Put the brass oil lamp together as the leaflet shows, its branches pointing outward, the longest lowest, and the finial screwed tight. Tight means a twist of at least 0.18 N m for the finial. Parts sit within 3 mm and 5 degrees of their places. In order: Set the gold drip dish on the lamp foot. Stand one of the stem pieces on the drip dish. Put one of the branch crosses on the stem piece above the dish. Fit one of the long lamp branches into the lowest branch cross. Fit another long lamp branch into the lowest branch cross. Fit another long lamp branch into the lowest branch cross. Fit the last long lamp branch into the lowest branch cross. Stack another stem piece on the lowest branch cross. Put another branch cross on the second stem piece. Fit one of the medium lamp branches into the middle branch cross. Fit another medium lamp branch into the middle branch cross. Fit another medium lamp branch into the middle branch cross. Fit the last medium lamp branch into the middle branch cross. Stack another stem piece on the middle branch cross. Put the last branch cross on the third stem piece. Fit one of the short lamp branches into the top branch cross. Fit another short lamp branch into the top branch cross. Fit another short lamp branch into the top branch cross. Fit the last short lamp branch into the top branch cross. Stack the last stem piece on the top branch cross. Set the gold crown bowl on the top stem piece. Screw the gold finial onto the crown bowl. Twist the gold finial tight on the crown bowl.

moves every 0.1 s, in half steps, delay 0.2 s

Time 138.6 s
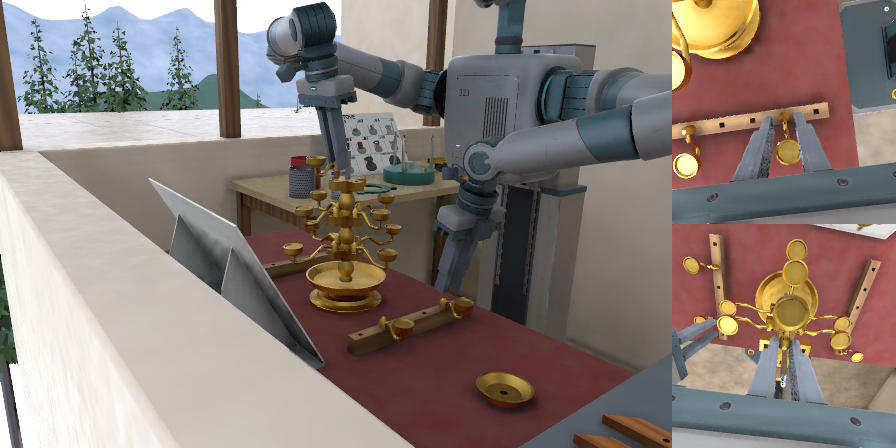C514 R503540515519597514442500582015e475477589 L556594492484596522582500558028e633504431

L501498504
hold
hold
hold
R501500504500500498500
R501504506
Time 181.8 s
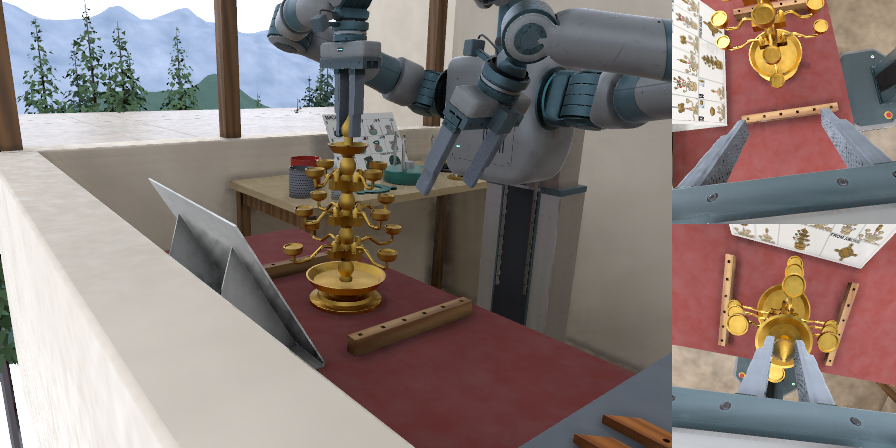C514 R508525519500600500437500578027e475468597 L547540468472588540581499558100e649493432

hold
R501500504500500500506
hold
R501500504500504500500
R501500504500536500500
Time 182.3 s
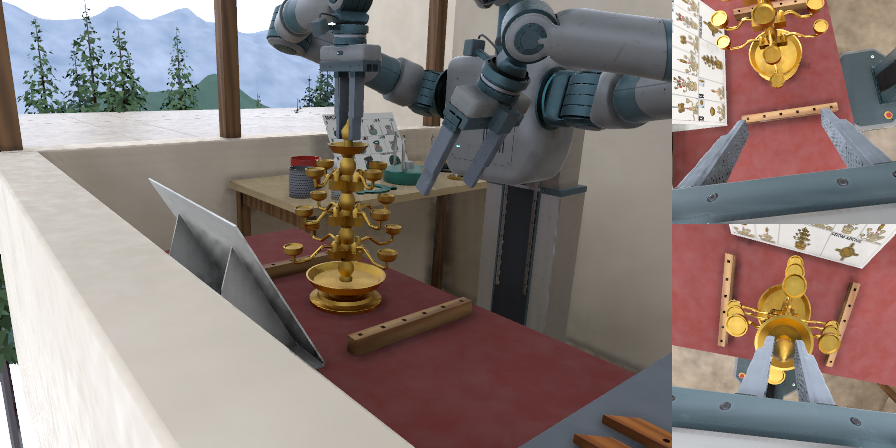C514 R508526518500600500437500578028e475468597 L547540468472588540581499558100e649493432

R501500504500580500500e507478503
R501500504500612500500
R501500504500626500500
R501500504500628500500e515466506
R501500504500628500500
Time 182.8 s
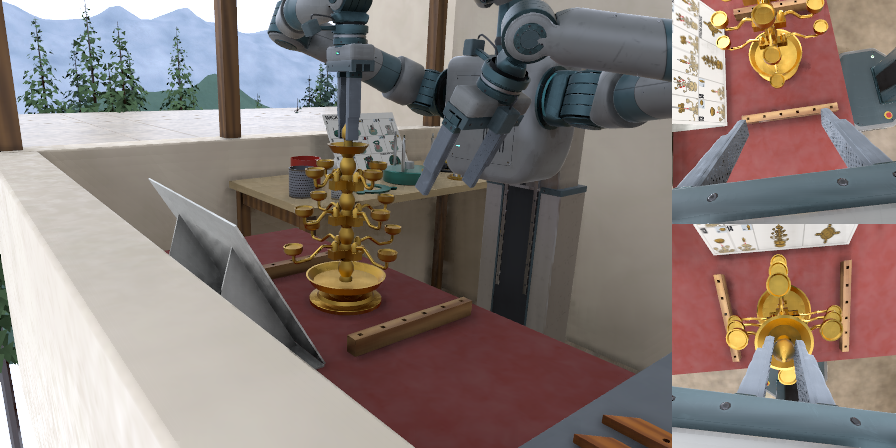C514 R508526519500600500473500596028e476465597 L547540468472588540581499558100e649493432

R503500504500628500500
R501500504500630500500e519460505
R500500502500630500500
R500500502500628500500
R500500502500628500500e527458502
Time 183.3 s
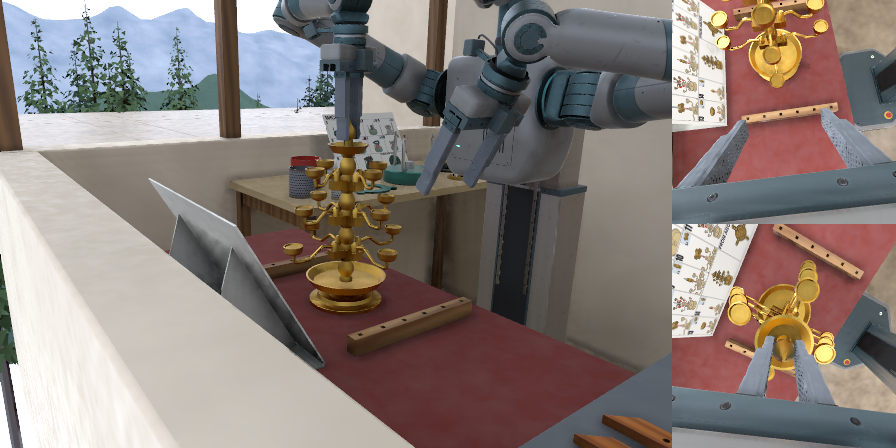C514 R508526519500600500567500574028e479456599 L547540468472588540581499558100e649493432

R500500502500628500500 L498498502
R500500502500628500500
R500500502500628500500
R500500502500628502500e538454494
R500500502500630502500
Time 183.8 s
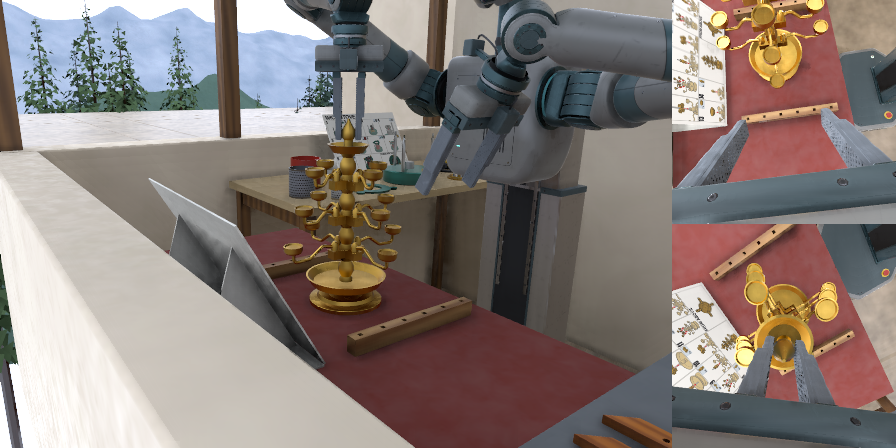C514 R508526519500600500598499482028e485446601 L546540468472588540581499558100e649493432

R498500502500630502500e547450491
R498500502500628500500
R498500502500628500500
R499500504502628502500e558454483
R499500504502628502500
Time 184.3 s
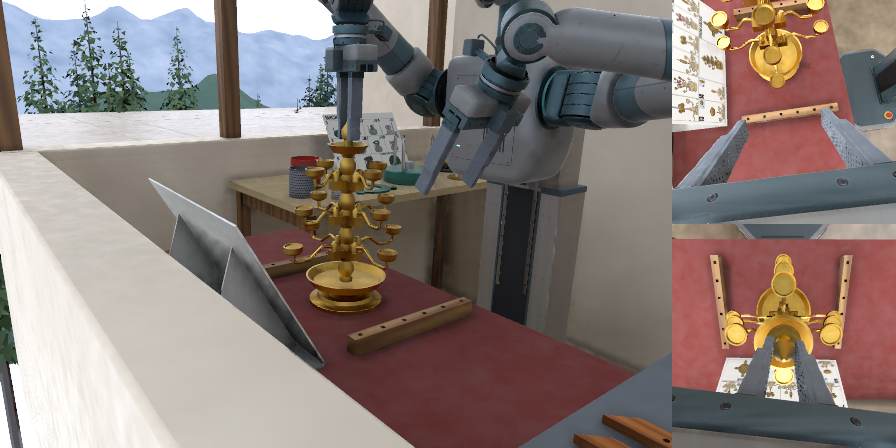C514 R508526519500600499527499404028e496433600 L546540468472588540581499558100e649493432

R499500504502628502500
R499500504500628502500
R499500504500626502500
R499500504500592502500
R499500504500546502515
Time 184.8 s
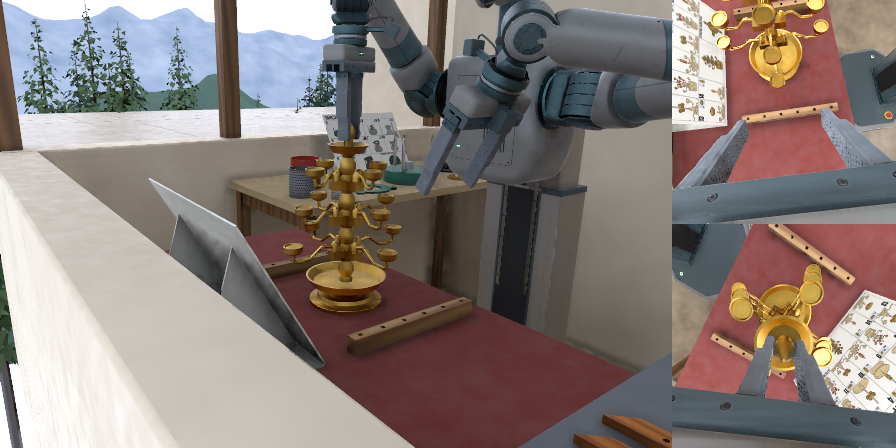C514 R508526518500600500433500426028e511423597 L546540468472588540581499558100e648493432

R501500504502478500511
R501500504500420500500e439538509
R501498504500384500500
R499498504498372500500
R500498502500370500500
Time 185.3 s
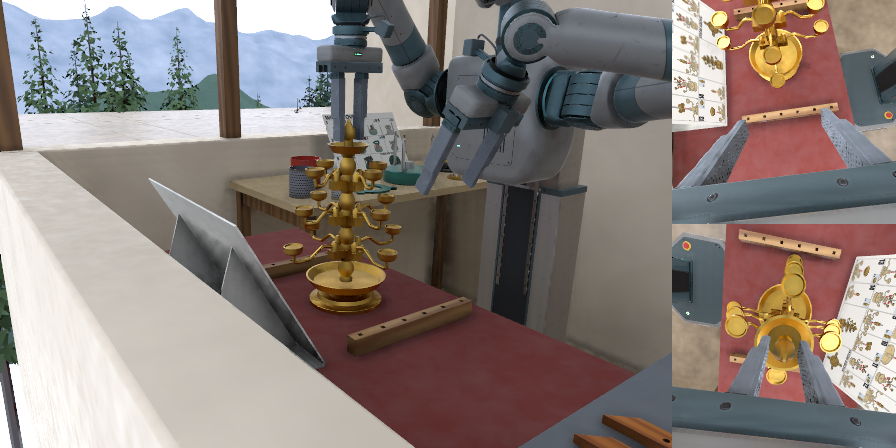C514 R508527519500600501432500426039e506426598 L546540468472588540581499558100e648493432

R502498502500370500500
R502498502500370500500
R500498502498370500500
R501500504498370500500
R501500504500368500500
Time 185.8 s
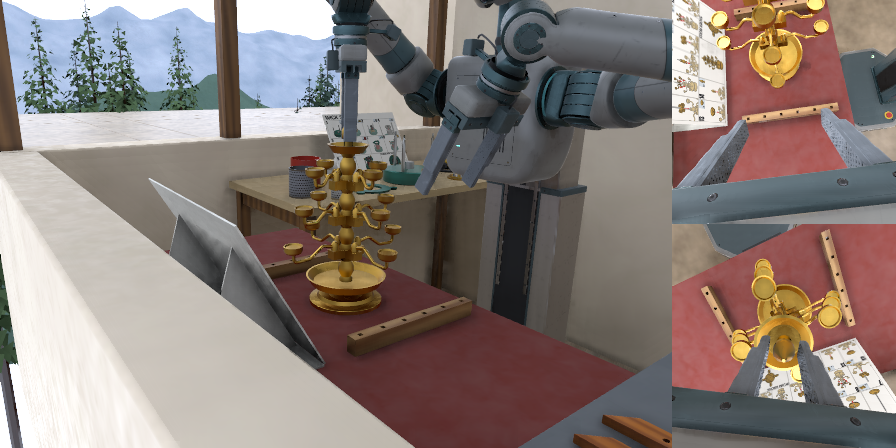C514 R508526519500600500518500402039e495435600 L546540468472588540581500558100e649493432

R501500504500368500500e461552496
R500498502500370500500
R500498502500370500500
R503498504500370500500
R501500504500370500500e474548492
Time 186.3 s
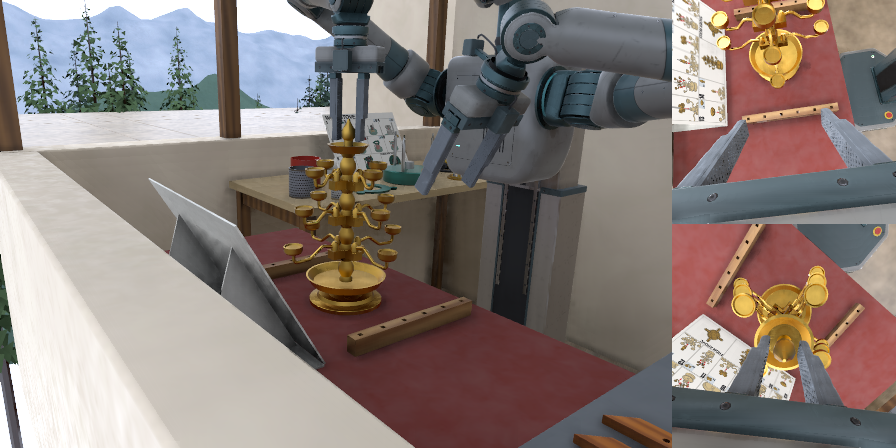C514 R508527518500600500597500475039e483449600 L546540468472588540581499558100e649493432

R501500504500370500500
R503498504500368500500
R502498502500368500500e480544489
R500498502500372500500e486534490
R501500504500378500500e491524491
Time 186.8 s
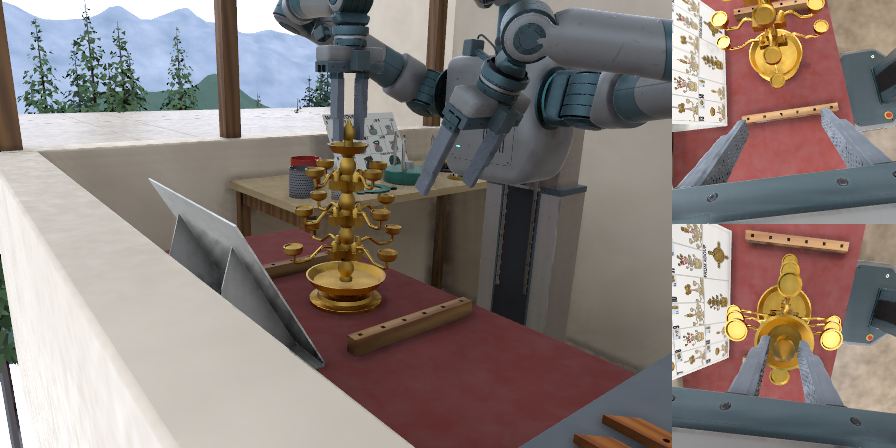C514 R508526519500600500571500571039e478459599 L546540468472588540581499558100e649493432

R501498504500378500500
R503500504500374500500
R501500504502370500500e490538485
R500500502502370500500
R500498502500370500500
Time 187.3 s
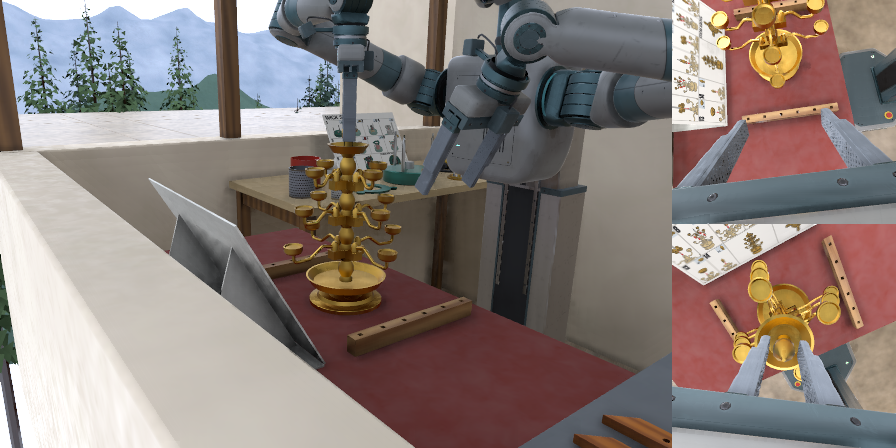C514 R508527519501600500479500598039e475466597 L546540468472588540581499558100e649493432

R503498504500370500500e492534487
R501498504500368500500
R501498504500368500500
R500500502500398500500
R500498502500442500500
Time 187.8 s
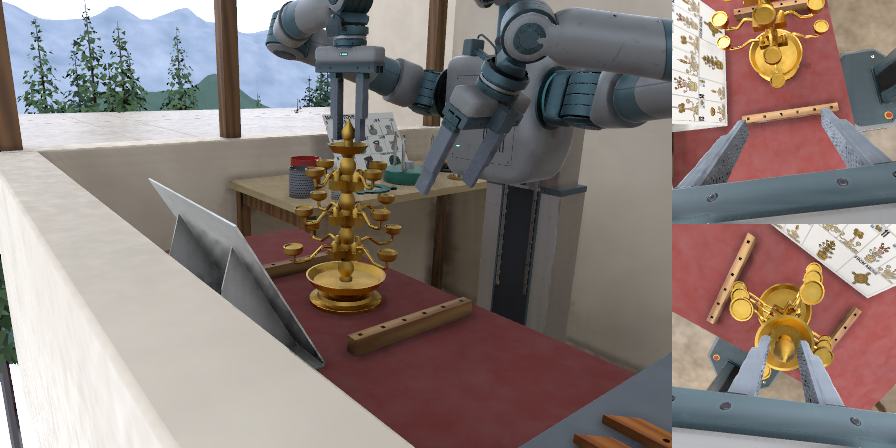C514 R508526519500600501409500542039e474472595 L546540468472588540581499558100e649493432

hold
R501498504
hold
hold
hold
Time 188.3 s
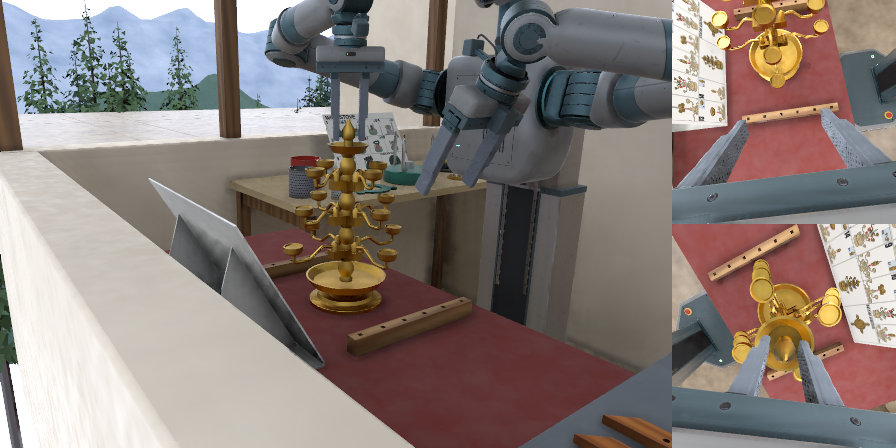C514 R508527518500600501400500497039e473476594 L546540468472588540581499558100e649493432

R501498504498500500485
hold
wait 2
R503498504500510500500
R503498504500550500500e506484499
R503498504500594500500
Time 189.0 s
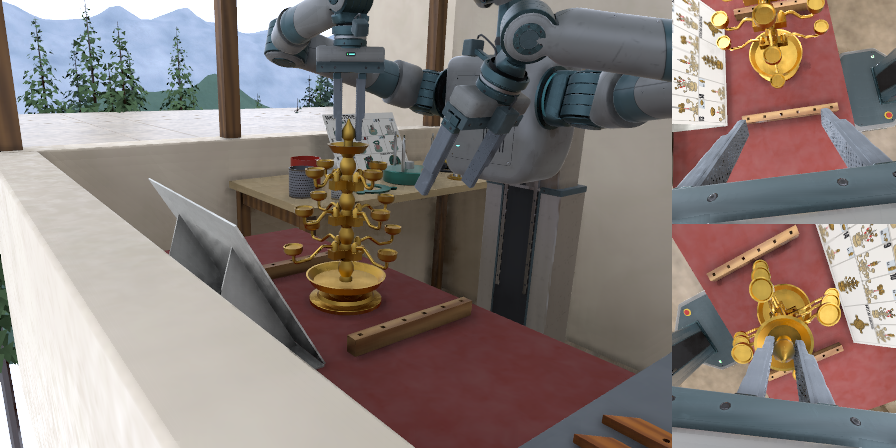C514 R508527518500600500400500497028e473476594 L546540468472588540581499558100e649493432

R503498504500622500500
R503498504500630500500e509470505
R503498504500632500500
R503498504500632500500e511464506
R503498504500630500500
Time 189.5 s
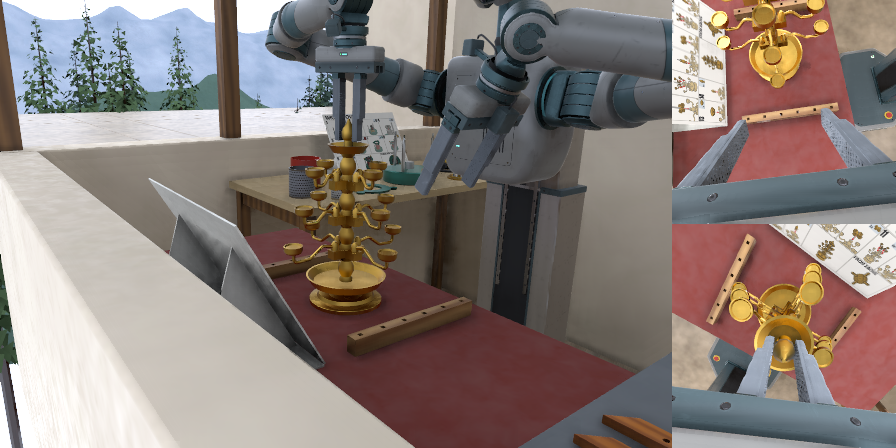C514 R508527518500600500420500560028e474471596 L546540468472588540581499558100e649493432

R503498504500630500500
R502498502500630500500e515464504
R502498502500632500500
R502498502500632500500
R502498502500632500500e521462503
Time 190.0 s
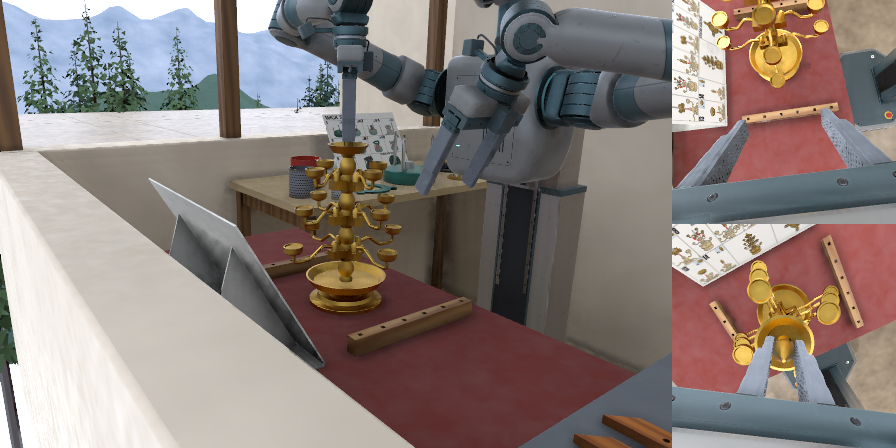C514 R508527519500600500511500599028e476463598 L546540468472588540581499558100e649493432

R502498502500630500500
R502498502500630500500e525456502
R502498502500630500500
R502498502500632500500
R502498502500632500500e532456499
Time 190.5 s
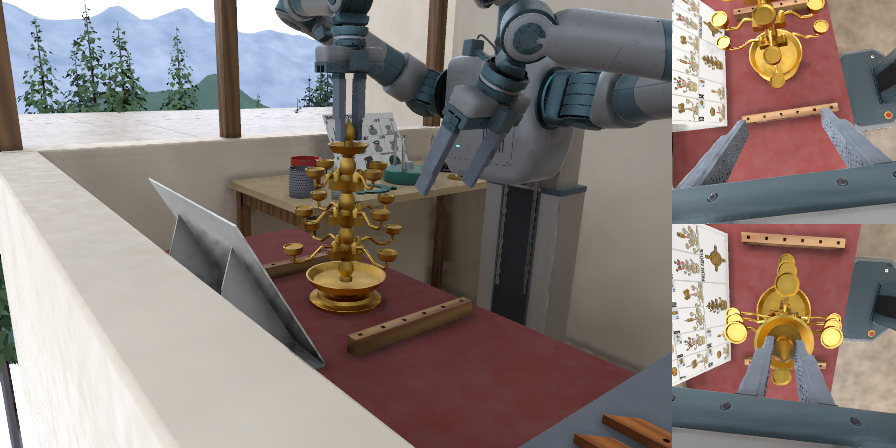C514 R508527519500600500595500532028e482451600 L546540468472588540581499558100e649493432

R502498502500632500500
R502498502500630500500
R502498502500630502500
R502498502500630502500e547450491
R502498502500632502500
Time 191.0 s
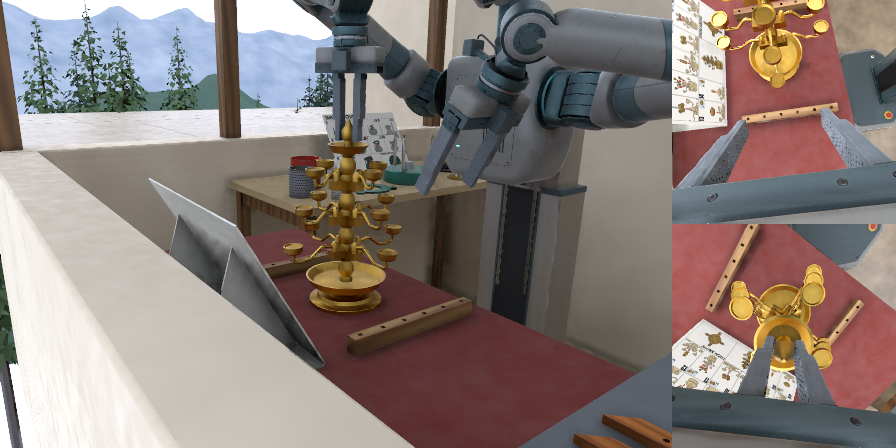C514 R508527519500600500576500435028e490441600 L546540468472588540581499558100e649493432

R502498502500632502500
R502498502500632500500
R502498502500630500500e560454481
R502498502500630500500
R502498502500630502500
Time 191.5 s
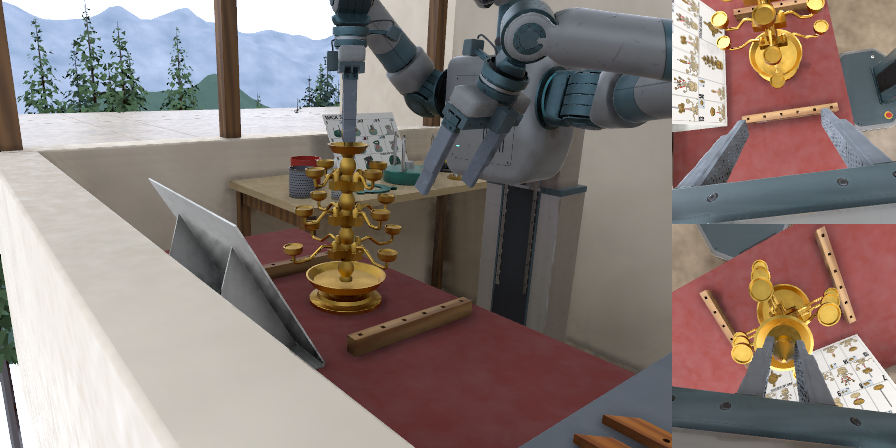C514 R508527519500600500482500402028e502429599 L546540468472588540581499558100e649493432

R502498502502620502500
R502498502500580500500
R502498502500528500515
R503498504500460500511
R502498502500408500500
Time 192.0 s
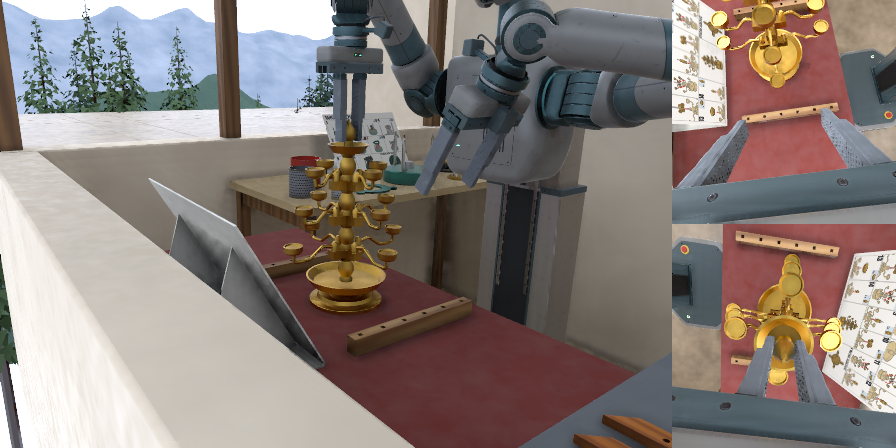C514 R508527519500600500414500448028e513422595 L546540468472588540581499558100e649493432

R499500504500378500500
R499500504500370500500
R499498504500370500500
R500498502498370500500
R500498502498370500500e446552506
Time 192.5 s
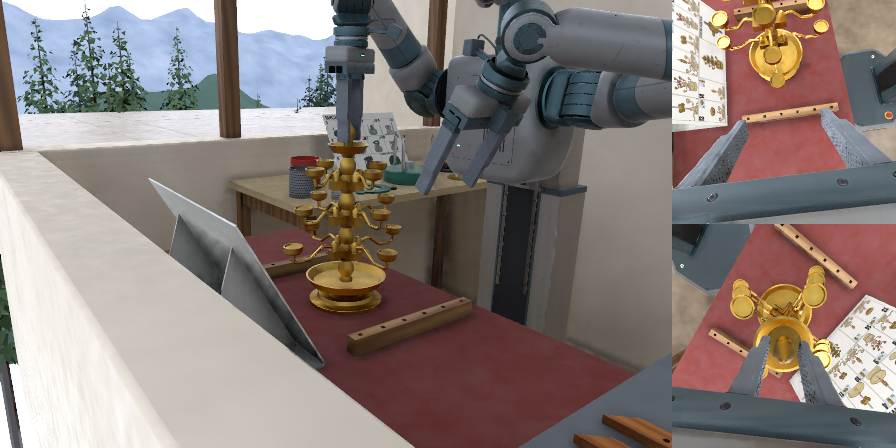C514 R508527518500600501464500407039e503428598 L546540468472588540581499558100e649493432

R500500502500370500500
R500498502500370500500
R500498502500368500500
R501498504500368500500e459550498
R501500504500370500500
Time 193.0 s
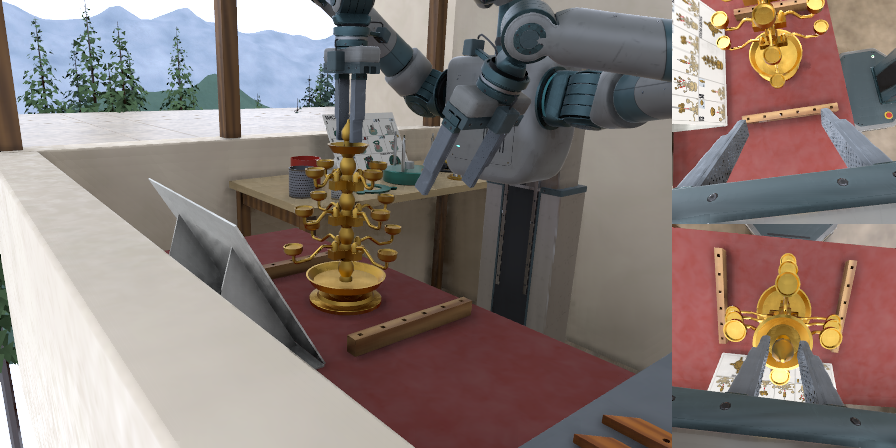C514 R508527518499600500561500421039e491439600 L546540468472588540581499558100e649493432

R501500504500370500500
R500500502500370498500e471550492
R500498502500370500500
R500498502500370500500
R501498504500368500500
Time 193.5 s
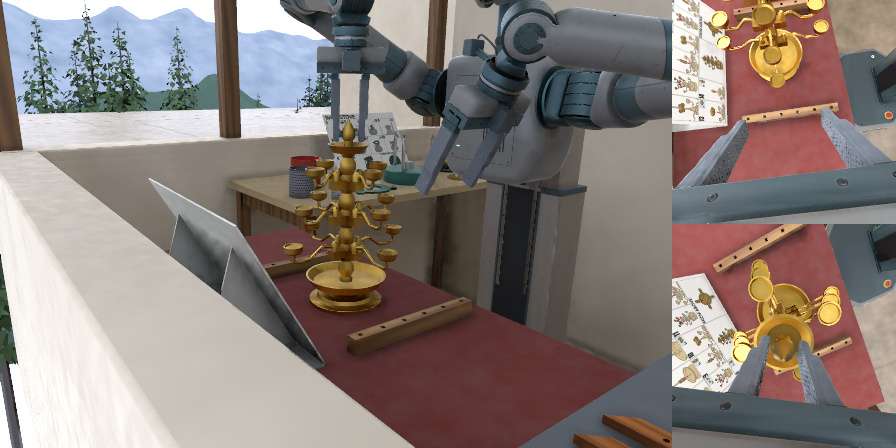C514 R508527518500600500597500522039e481452600 L546540468472588540581499558100e649493432

R501500504500368500500e478546489
R501500504500370500500
R502498502500370500500
R503498504500370500500e488540486
R501500504500368500500
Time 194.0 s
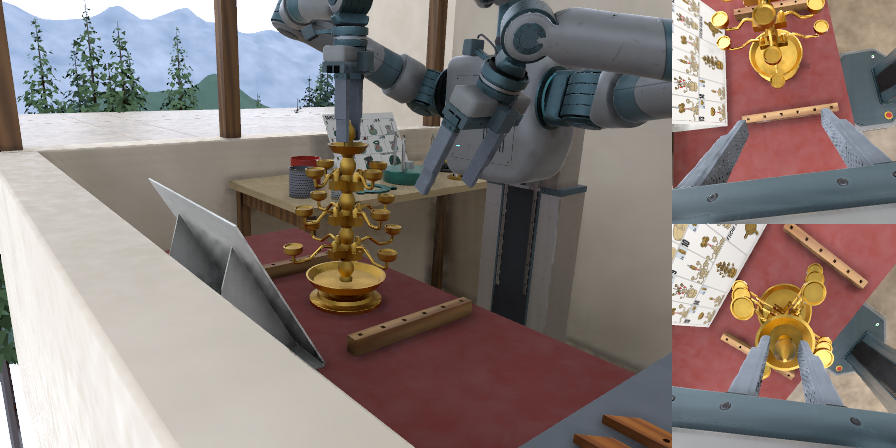C514 R508527518500600500540500592039e477460598 L546540468472588540581499558100e649493432

R501500504500368500500
R500498502500368500500e492536485
R500498502500370500500
R500498502500370502500
R501500504500370502500
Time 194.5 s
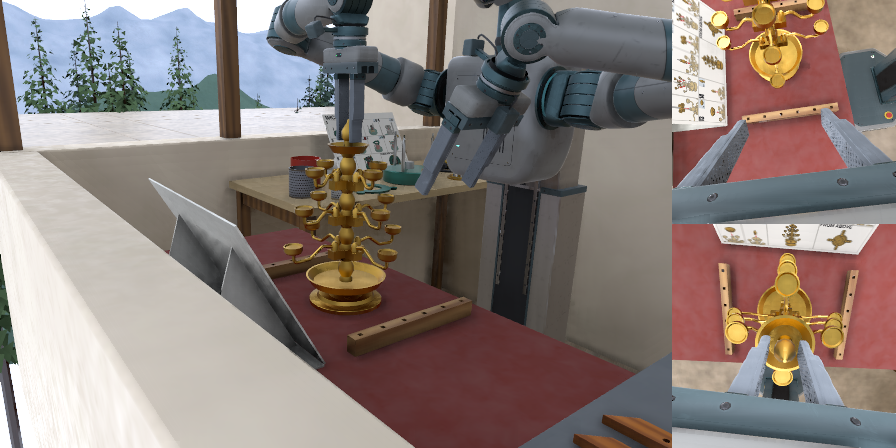C514 R508527518501600500442500581039e474469596 L546540468472588540581499558100e649493432

R501500504500380502500e496528486
R501498504500420500500
R501498504500462500500
hold
hold
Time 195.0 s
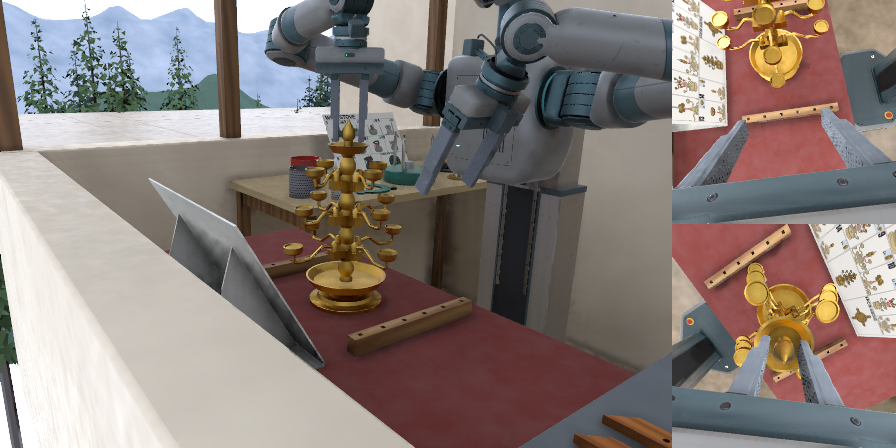C514 R508527518500600500400500502039e473475594 L546540468472588540581499558100e649493432

R500498502500500500500
hold
hold
R501498504500500500485
hold
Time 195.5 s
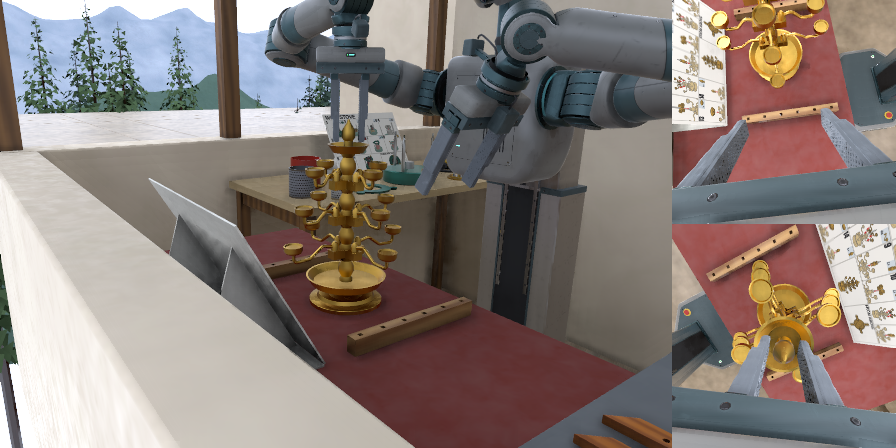C514 R508527518500600501400500497039e473476594 L546540468472588540581499558100e649493432

hold
hold
R501498504500510500500
R501498504500550500500
R501498504500594500500
R501498504500622500500e507472507
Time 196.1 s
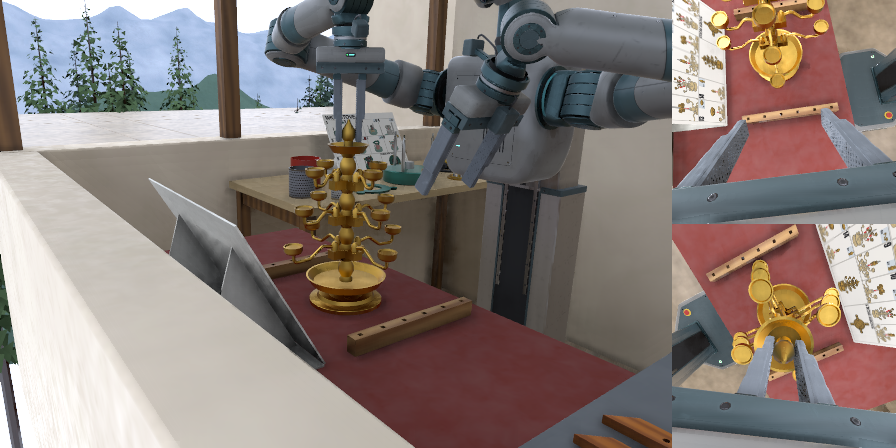C514 R508527518500600501400500501028e473475594 L546540468472588540581499558100e649493432

R503498504500628500500
R503500504500630500500
R503500504500630500500e509468507
R504500501500632500500
R504500501500632500500
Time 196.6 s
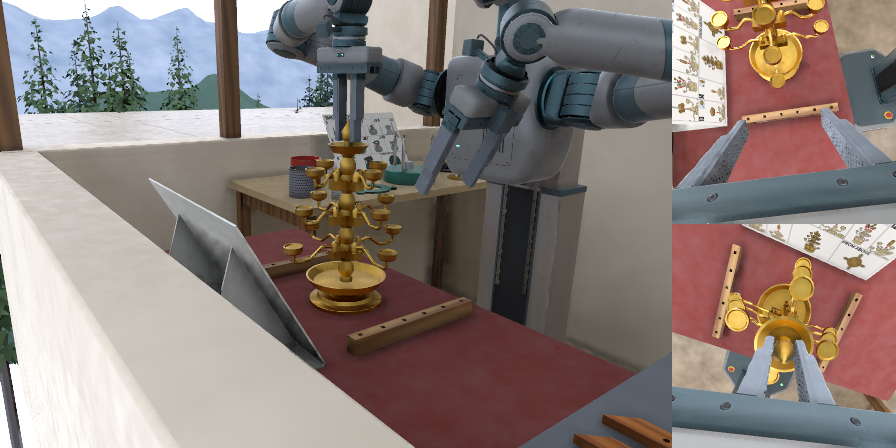C514 R507527518501600500443500582028e475468596 L546540468472588540581499558100e649493432

R504500501500630500500e515466504
R504500501500630500500
R504500499500630500500
R504500499500632500500e520460501
R504500497500632500500
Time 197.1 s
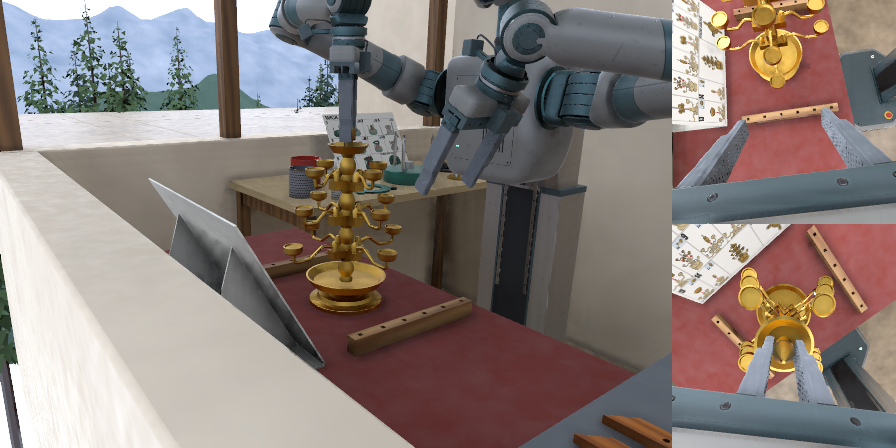C514 R507527519501600500541500591028e478460599 L546540468472588540581499558100e649493432

R504498497500632500500
R502498498498630500500
R502498498498630500500e529454502
R502498498498630500500
R502498498498632502500
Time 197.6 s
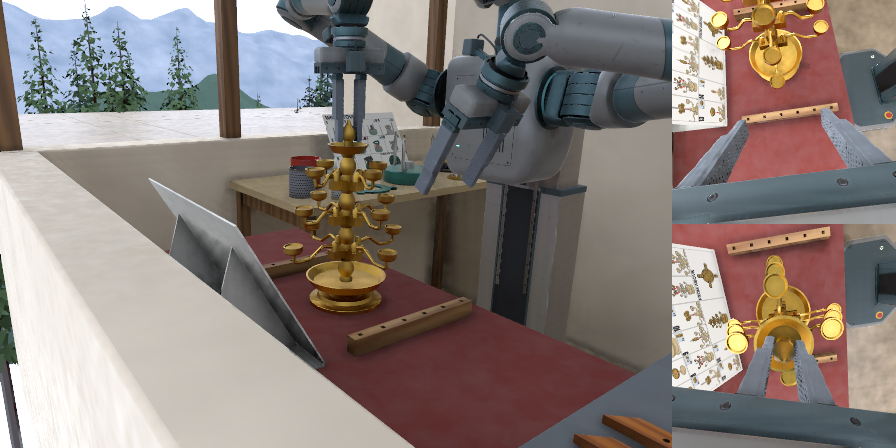C514 R508527519500600500599499511028e483450600 L546540468472588540581499558100e649493432

R500498498500632502500
R500498498500632502500e541454492
R500498498500630502500
R500498498498630502500
R500498498498630502500e553450488
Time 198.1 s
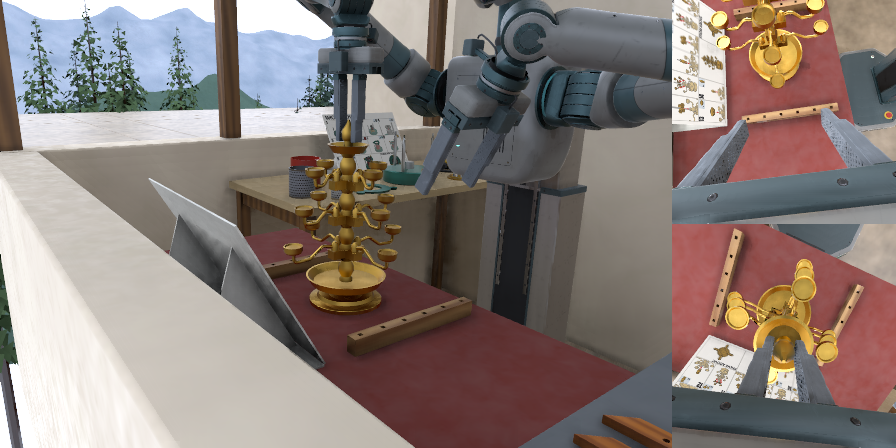C514 R508527519500600500560500420028e491439600 L546540468472588540581499558100e649493432

R500498498500632502500
R500498500500632502500
R500498500500632502500
R500498500500630502500
R500498500500620502500
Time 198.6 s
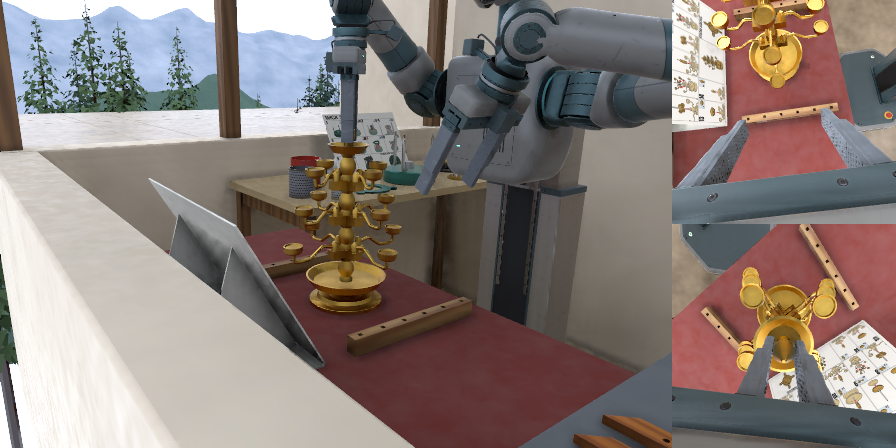C514 R508527518500600500462500407028e503428598 L546540468472588540581499558100e649493432

R500498500500580502500
R500498502500528500514
R500498502500460500511
R500500502500408500500
R499500504500378500500
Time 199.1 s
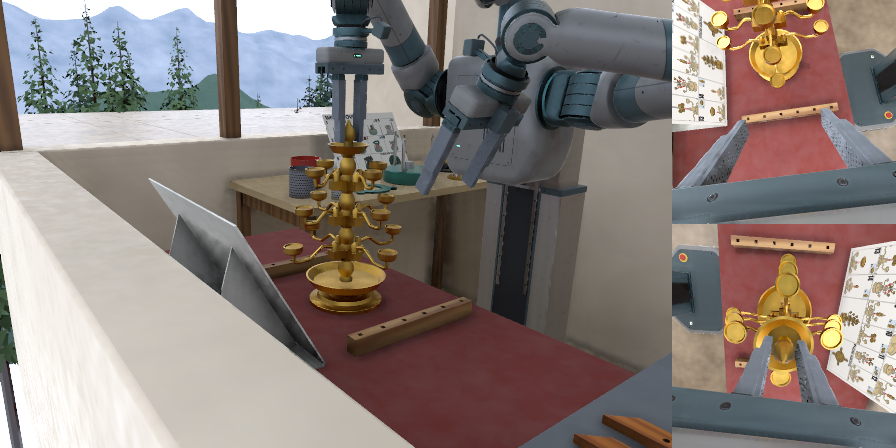C514 R508527518500600501415500447040e510424596 L546540468472588540581499558100e648493432

R499498504498370500500e439544511
R501498504498370500500
R502498502498370500500
R502500502500370500500
R500500502500370500500
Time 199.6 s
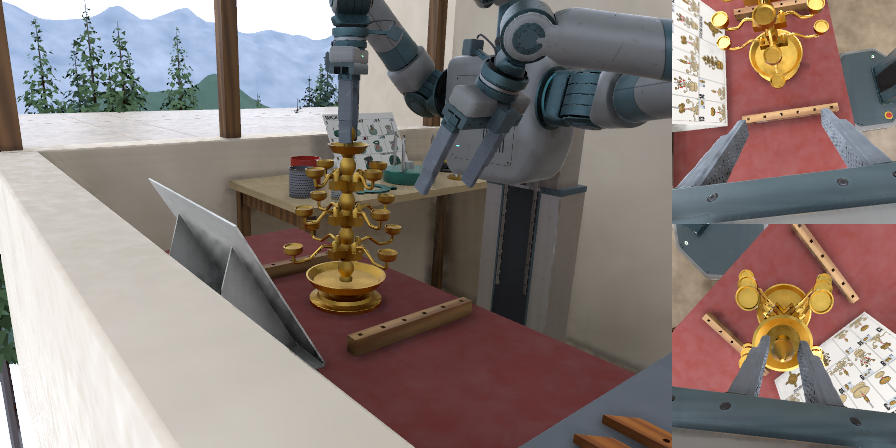C514 R508527518500600500494500400039e497433599 L546540468472588540581499558100e649493432

R499500504500370500500e456552501
R501498504500370500500
R501498504500368500500
R502498502500368500500
R500498502500370500500e467550495
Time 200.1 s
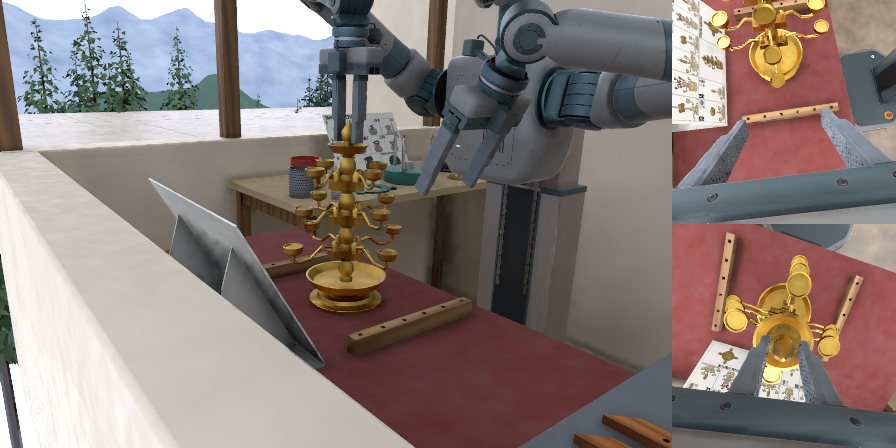C514 R508527518500600500576500435039e488443600 L546540468472588540581499558100e649493432

R501500504500370500500
R501498504500370500500
R501500504500370498500e476546491
R501498504500370498500
R501498504500368500500
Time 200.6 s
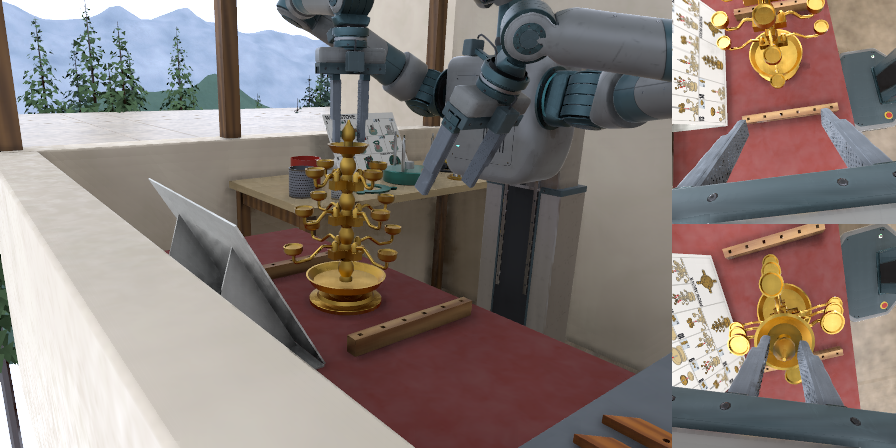C514 R508527518500600500595500532039e481454599 L546540468472588540581499558100e649493432

R503498504500368500500
R502500502500368500500e486540486
R500500502500370500500
R500498502500370500500
R501500504500370500500
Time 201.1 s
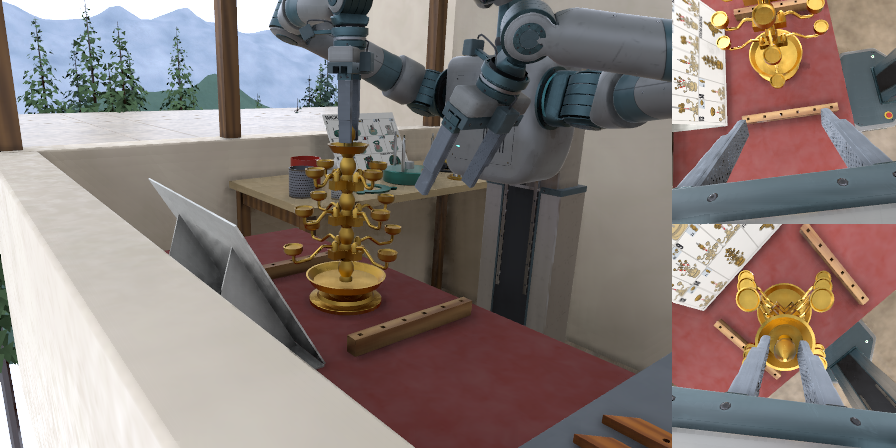C514 R508527518501600500510500599039e476465597 L546540468472588540581499558100e649493432

R501498504500368500500e492536487
R501500504500368500500
R501498504500368500500
R502498502500370500500e494530489
R500498502500380500500
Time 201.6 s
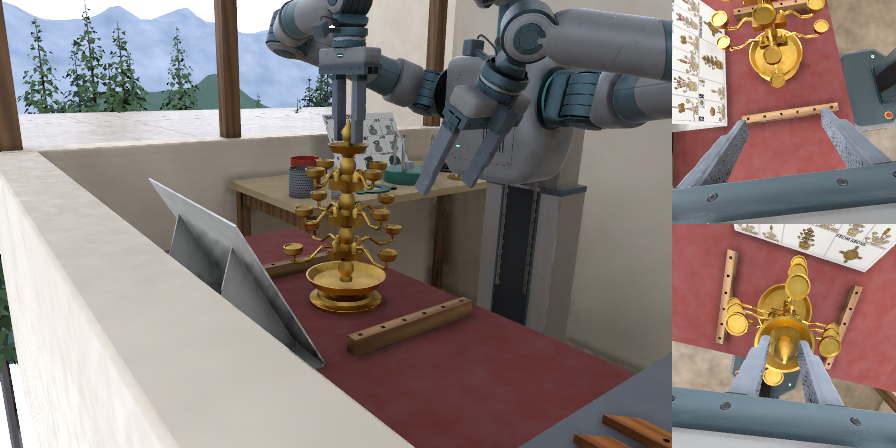C514 R508527518501600500420500559039e473473595 L546540468472588540581499558100e649493432

R501498504500420502500
R501500504
hold
R501498504500498500500
hold
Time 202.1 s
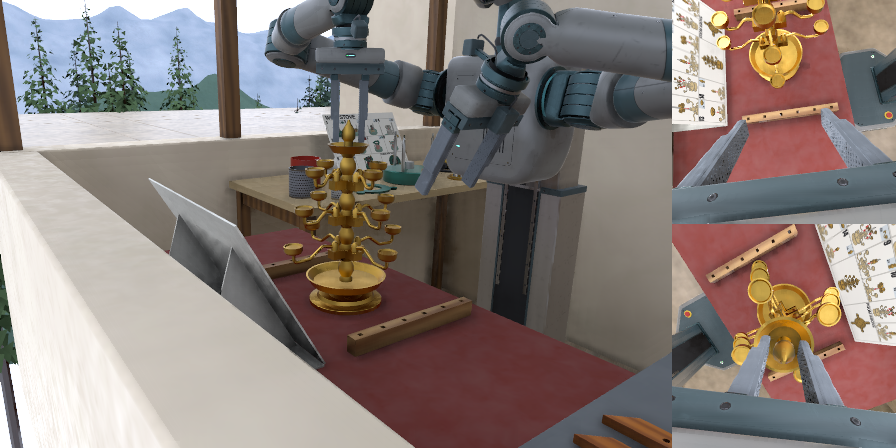C514 R508527518500600501400500497039e473476594 L546540468472588540581499558100e649493432

hold
R500498502500500500485
hold
hold
hold
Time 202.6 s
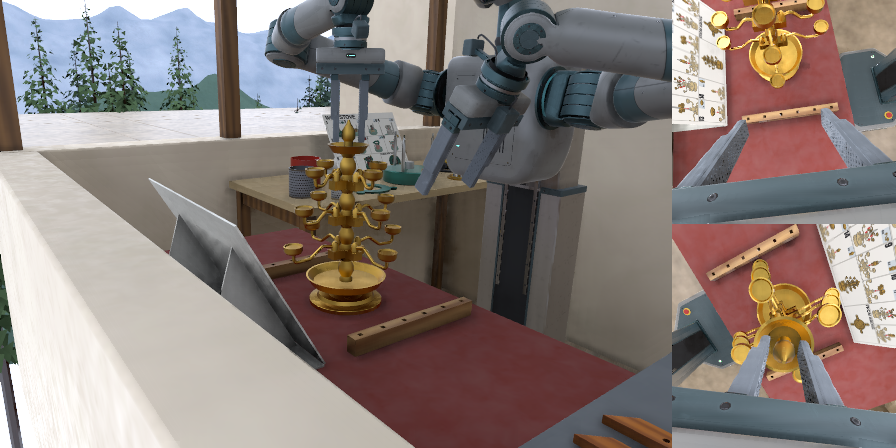C514 R508527518500600501400500497028e473476594 L546540468472588540581499558100e649493432

R501498504498512500500
R501498504498552500500
R501500504500594500500
R501500504500620500500e505474507
R503500504500628500500
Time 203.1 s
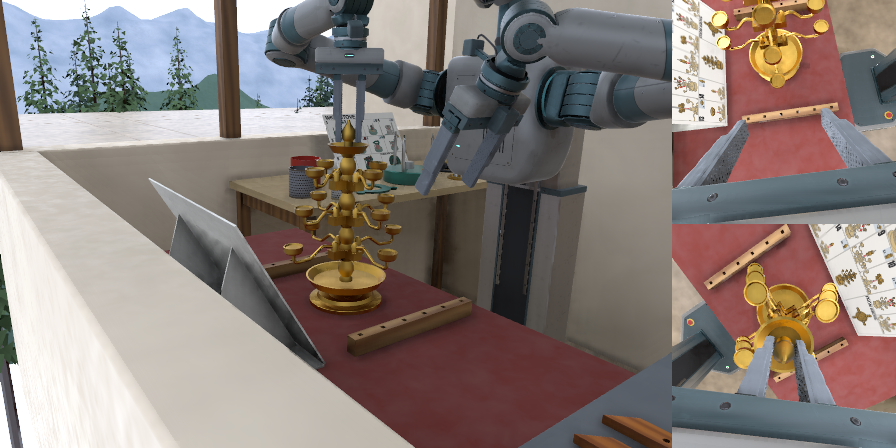C514 R508527518500600501403500524028e473475594 L546540468472588540581499558100e649493432

R503500504500630500500
R502500502500630500500e511468504
R502500502500632500500
R504500501500632500500
R504500501500632500500
